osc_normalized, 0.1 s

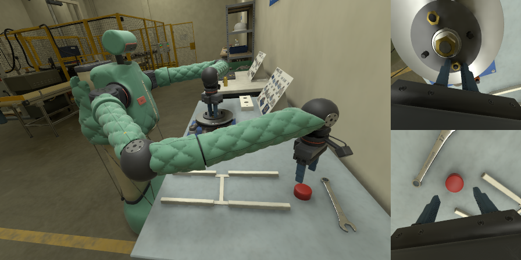R 939 -466 103, 0 0 -100, -67 -74 0, 72. L 589 -82 157, 0 0 -100, 84 -54 0, 24. Base. Camera 729 -973 535, -24 86 -45, 97 21 -12

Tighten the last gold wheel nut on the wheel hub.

[0.000, 0.000, 0.000, 0.000, 0.000, 0.000, -0.30, 0.000, 0.000, 0.000, 0.000, 0.000, 0.000, 0.57, 0.000, 0.000, 0.000]
